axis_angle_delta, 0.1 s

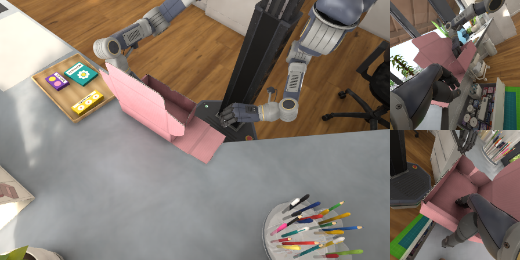R 448 -216 773, -1 -10 -99, -14 99 -10, 96, tips 15 -12 123, 21 106 124, 4 106 125, -13 107 121, -28 104 102. L 282 100 787, 32 -40 -86, -54 67 -51, 4, tips 15 -38 124, 21 -56 125, 4 -57 126, -13 -57 122, -28 -59 109. Base. Camera 808 282 1554, -45 -26 -86, -65 75 11

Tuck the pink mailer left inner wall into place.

right position: -0.1 -0.3 -1.0; rotation: -0.97 0.24 -0.04 3.0; thumb: 0.0 -0.1 0.0; index: 0.0 0.0 0.0; middle: 0.0 -0.6 0.3; ring: 0.0 0.0 0.0; little: 0.0 0.0 0.0
left position: -2.0 0.9 -0.9; rotation: 0.29 0.29 0.91 8.8; gripper: 0.4; thumb: 0.0 0.0 0.0; index: 0.0 0.0 0.0; middle: 0.0 0.0 -0.1; ring: 0.0 0.0 0.0; little: 0.0 0.0 0.1
base: 0.0 0.0 0.0
